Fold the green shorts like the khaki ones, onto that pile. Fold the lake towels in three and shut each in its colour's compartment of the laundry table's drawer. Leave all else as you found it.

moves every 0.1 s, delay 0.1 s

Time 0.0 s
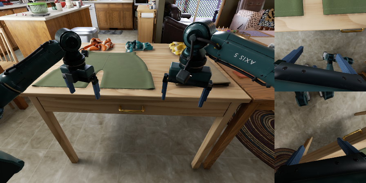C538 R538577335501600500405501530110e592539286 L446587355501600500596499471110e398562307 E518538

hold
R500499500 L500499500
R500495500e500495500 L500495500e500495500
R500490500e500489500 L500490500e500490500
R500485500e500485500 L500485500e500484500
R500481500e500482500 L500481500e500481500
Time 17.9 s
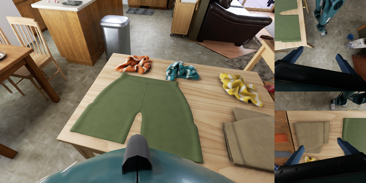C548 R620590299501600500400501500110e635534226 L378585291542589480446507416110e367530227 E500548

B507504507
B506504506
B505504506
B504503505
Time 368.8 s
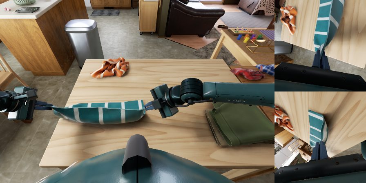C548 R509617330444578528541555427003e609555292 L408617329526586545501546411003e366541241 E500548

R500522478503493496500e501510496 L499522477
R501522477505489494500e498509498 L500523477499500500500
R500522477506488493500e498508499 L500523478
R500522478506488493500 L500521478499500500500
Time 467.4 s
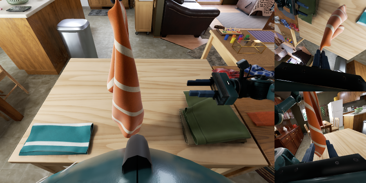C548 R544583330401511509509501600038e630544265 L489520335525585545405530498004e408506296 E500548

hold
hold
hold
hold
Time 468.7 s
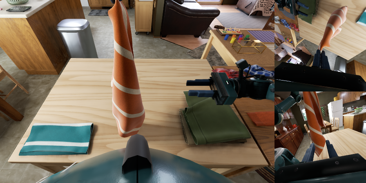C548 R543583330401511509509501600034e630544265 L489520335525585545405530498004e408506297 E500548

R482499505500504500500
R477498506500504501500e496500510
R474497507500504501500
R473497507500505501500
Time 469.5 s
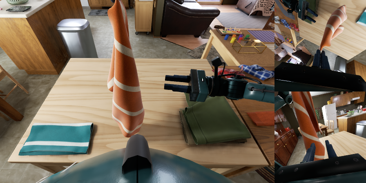C548 R522581335403508521521500598034e625547274 L489520335525585545405530498004e409505296 E500548

R474497507500505501500
R477497506500505501500
R480499505500504500500
R484500504500503500500
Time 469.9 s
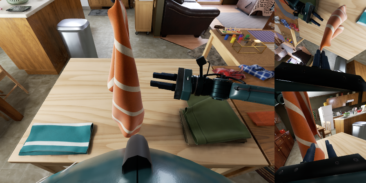C548 R512581338404508528528500596034e622552279 L489520335525585545405530498004e409505296 E500548

R489499503
R495499502
R499500501
hold
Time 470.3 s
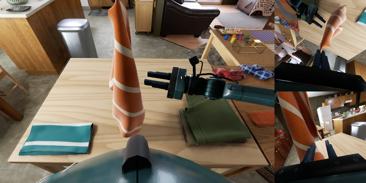C548 R508580339405508530530500595034e619555281 L489520335525585545405530498004e409505296 E500548

hold
hold
hold
hold
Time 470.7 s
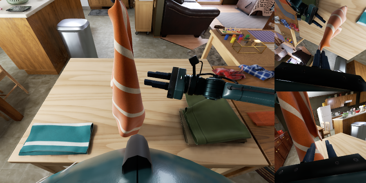C548 R508580339405508530530500595034e619555281 L489520335525585545405530498004e409505296 E500548

hold
R497500501e498501502
R494500502e496500505
R490501503500501501500e493504507
R487502504e491506509
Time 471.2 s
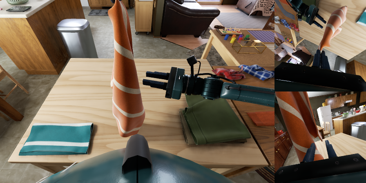C548 R506581340405507530530500595034e618555282 L489520335525585545405530498004e408506296 E500548

R483503505e489510510
R482502506
R481502507
R482502507
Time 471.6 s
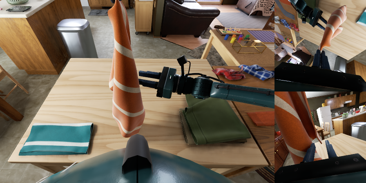C548 R498582342405507531531501595034e612559288 L489520335525586545405530498004e408506296 E500548

R483502506
R486502505
R489501504
R493501503
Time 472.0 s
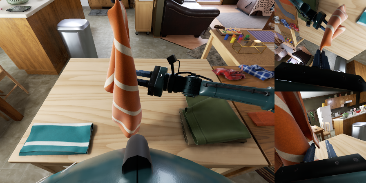C548 R492583344405507531531501595034e608562291 L489520335525585545405530498004e408505296 E500548

R497501502
hold
hold
hold
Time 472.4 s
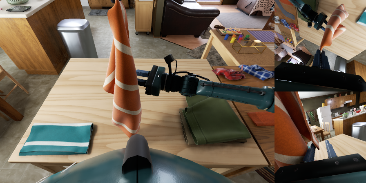C548 R491583345405507531531501595034e607562292 L489520335525585545405530498004e408505296 E500548

hold
hold
hold
hold
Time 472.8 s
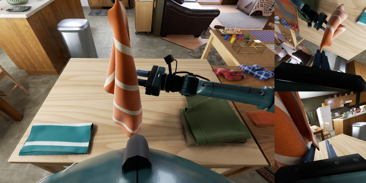C548 R491583345405507531531501595034e607562292 L489520335525585545405530498004e408506296 E500548

hold
R500500500500500500466
hold
hold
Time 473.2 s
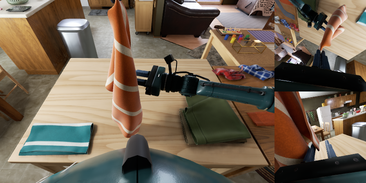C548 R491583345405507531531501595028e607562292 L489520335525585545405530498004e408506296 E500548

hold
hold
hold
hold
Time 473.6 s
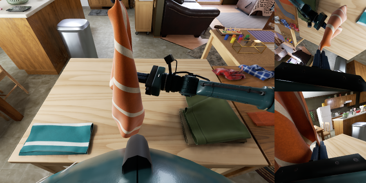C548 R491583345405507531531501595003e607562292 L489520335525585545405530498004e408506296 E500548

hold
hold
hold
hold
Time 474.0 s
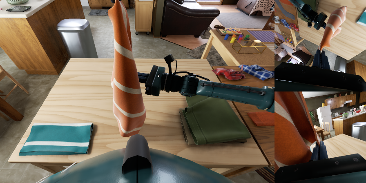C548 R491583345405507531531501595003e607562292 L489520335525585545405530498004e408506296 E500548

hold
hold
hold
hold
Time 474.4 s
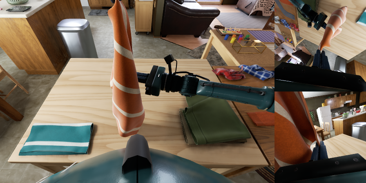C548 R491583345405507531531501595003e607562292 L489520335525585545405530498004e408506296 E500548

hold
hold
hold
hold
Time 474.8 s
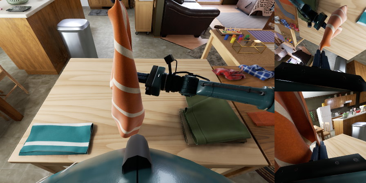C548 R491583345405507531531501595003e607562292 L489520335525585545405530498004e408506296 E500548

hold
hold
hold
hold
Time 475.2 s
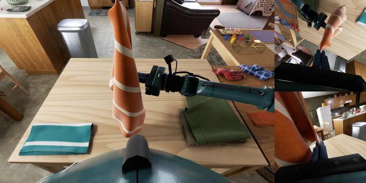C548 R491583345405507531531501595003e607562292 L489520335525585545405530498004e408506296 E500548

hold
hold
hold
hold
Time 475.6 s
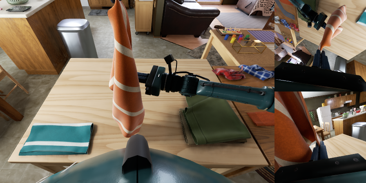C548 R491583345405507531531501595003e607562292 L489520335525585545405530498004e408506296 E500548

hold
hold
hold
hold
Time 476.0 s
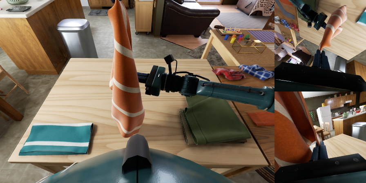C548 R491583345405507531531501595003e607562292 L489520335525585545405530498004e408506296 E500548

hold
hold
hold
R504499501501500498500 L499500501
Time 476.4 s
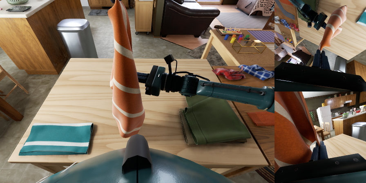C548 R491583345405507531531501595003e607562292 L489520335525585545405530498004e408506296 E500548

R510498502501501496500 L498500502
R516497502501501493500 L496500504
R521497503502501490500 L495500506
R525495504503501488500 L494501508501501500500
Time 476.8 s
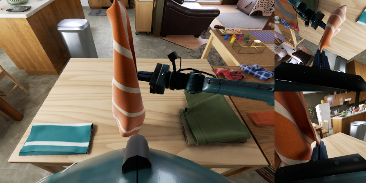C548 R496582346406514532532497595003e609557292 L488520336525586545405530498004e408506296 E500548

R527493505502501487500 L493501509
R527492505502501486500 L493502509
R526491505503501486500 L493502509501500500500
R524490505503501486500 L493503509
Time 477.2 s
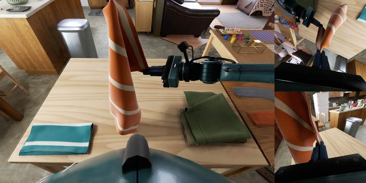C548 R507579348411530534532487594003e614538290 L485521340526585546405530499004e406508296 E500548

R523489505503501486500 L493503509501500500500
R522488505503501486500 L493503510
R521487506502501486500 L492504510502500501500
R520485506502501486500 L492506509
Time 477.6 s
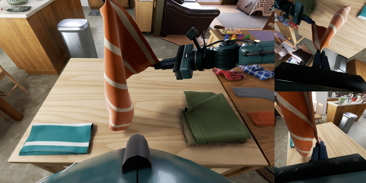C548 R517574350419545537530477593003e613518287 L482522344526584547405530499004e405510296 E500548

R519484505503501486500e487459488 L493506508
R516484504503501487500e493474488 L494505508
R513485504502501488500e497484490 L495505507501500500500
R512485505502501488500e497486490 L494506508
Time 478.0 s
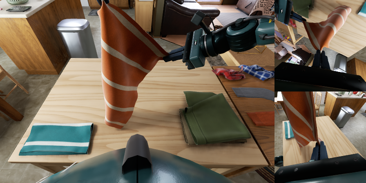C548 R525568352430559541526468591003e609501282 L479525348525584548404529499004e403512296 E500548

R513482505503501488500e496484490 L493506508501501500500
R513480505503502487500e494482489 L492507509
R513479506503502486500e491481490 L493507509501500500500
R510479506503502486500e486480492 L493508509501500500500
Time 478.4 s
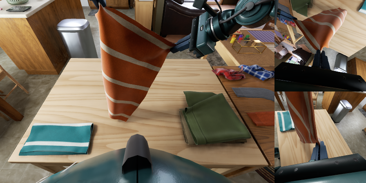C548 R530560354443569544521460589003e607494277 L476528351525583549404529500004e401514296 E500548

R506478506503501486500e483479494 L493509510501500500500
R503478506503501486500e482481496 L492509510501500500500
R501478506503501486500e482484497 L492508509
R500478505502501486500e483486499 L493509509501500500500
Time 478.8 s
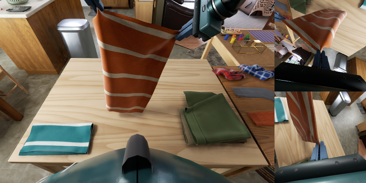C548 R533549357461578549512452587003e599484274 L472532356525583550404529500004e398518295 E500548

R499478505503501486500e484488500 L493509509
R498479506503501487500e485491502 L493509509502501500500
R498482505502501489500e487495503 L494509508
R498485504502501491500e491497503 L496507506
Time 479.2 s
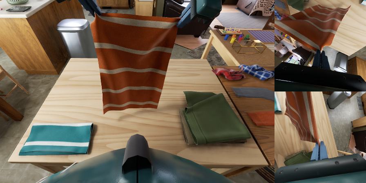C548 R532541359476582552505448585003e594481274 L470535360526582551404530500004e397520295 E500548

R499489503502501493500e494498503 L497505504
R499493502501500496500 L498503502
hold
hold
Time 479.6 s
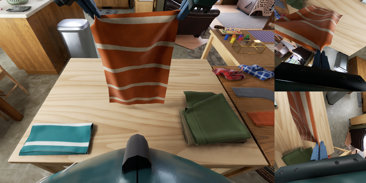C548 R532537360483583554501446584003e591480275 L469537361526582552404530501004e396521295 E500548

L500500500
hold
hold
hold
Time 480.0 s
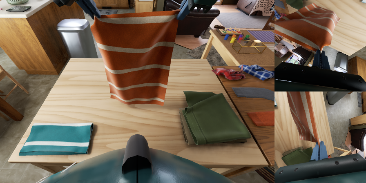C548 R532537360483583554501446584003e591480275 L469537361526582552404530501004e396521295 E500548

L500501500
hold
hold
hold
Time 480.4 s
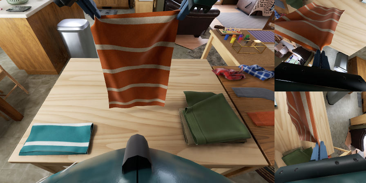C548 R532537360483583554502446584003e591480275 L469538361526582552404530501004e396522295 E500548

hold
hold
hold
hold
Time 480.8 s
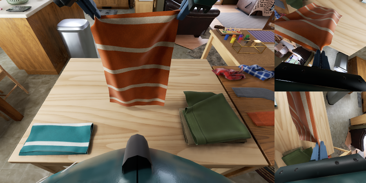C548 R532537360483583554502446584003e591480275 L469538361526582552404530501004e396522295 E500548

hold
hold
hold
hold
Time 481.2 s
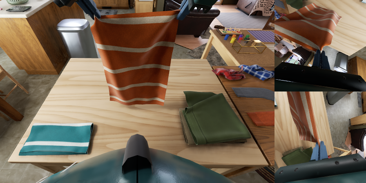C548 R532537360483583554502446584003e591480275 L469538361526582552404530501004e396522295 E500548

hold
hold
hold
hold
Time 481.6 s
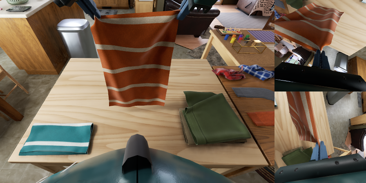C548 R532537360483583554502446584003e591480275 L469538361526582552404530501004e396522295 E500548

hold
hold
hold
hold
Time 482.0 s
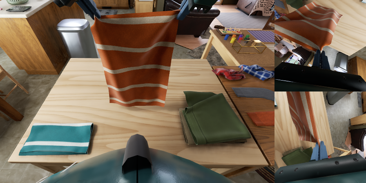C548 R532537360483583554502446584003e591480275 L469538361526582552404530501004e396522295 E500548

hold
hold
hold
hold
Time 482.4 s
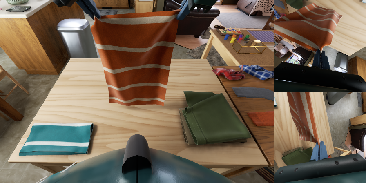C548 R532537360483583554502446584003e591480275 L469538361526582552404530501004e396522295 E500548

hold
hold
hold
hold
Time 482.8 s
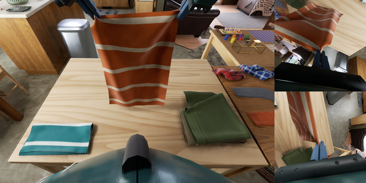C548 R532537360483583554502446584003e591480275 L469538361526582552404530501004e396522295 E500548

hold
hold
hold
hold
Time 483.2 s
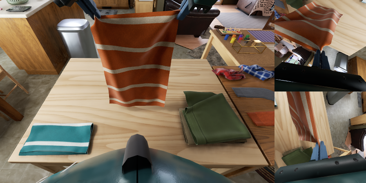C548 R532537360483583554502446584003e591480275 L469538361526582552404530501004e396522295 E500548

hold
hold
hold
hold
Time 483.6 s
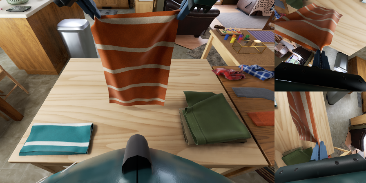C548 R532537360483583554502446584003e591480275 L469538361526582552404530501004e396522295 E500548

hold
R501500504501500499500 L499500504501500501500
R501501510502500499500e502506508 L499501510502500502500
R501503516502499499500e504512513 L499504516503500503500
R503506520503499500500e504515516 L499507520504500503500
R502511522503500500500e503517517 L499510522504500503500
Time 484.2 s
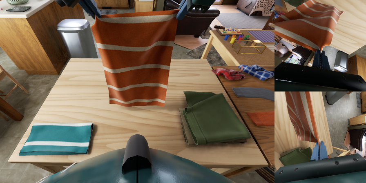C548 R532538364484582555501444583003e591483279 L468538365524581553404527501004e397522296 E500548

R501515522503500500500e502518519 L498514521503499503500
R501521515e504518516 L498521514
R501524505e508517511 L499525505
R501522494499500500500e510515506 L499523494499500501500
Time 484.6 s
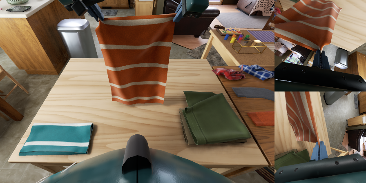C548 R532544372483580557500442581003e592490286 L468544373521580557403524502004e400524298 E500548

R501519485497500500500e509508501 L499520486497500501500
R501516478496500500500e511505497 L499516478496501501500
R500514472495500500500e514508496 L498515471495501501500
R501514469495500500500e514507494 L498514468495500501500
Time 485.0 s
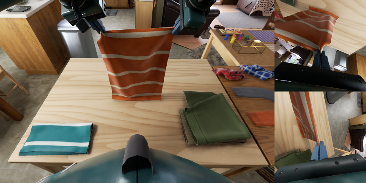C548 R532553367483582554501445583003e596494287 L468553368521582554403524501004e397528296 E500548

R501515469495500500500 L498515469495500501500
R501516471495500499500 L498516472495500501500e490502492
R500517474495500499500 L499518474495500501500e493502494
R500518476495499500500 L499519475495500501500e491504493
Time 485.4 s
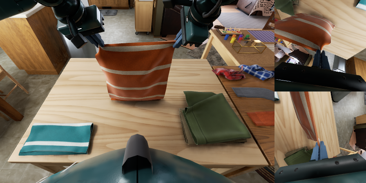C548 R533559355484586549501451587003e601496285 L468560355521585548403523501004e392529293 E500548

R500519476495499500500 L499519476495501501500e491505493
R500520476495500500500 L499519476495501501500
R501520476495500500500e508509500 L499520476495500501500
R501521476495500500500e510514502 L499521477495500501500
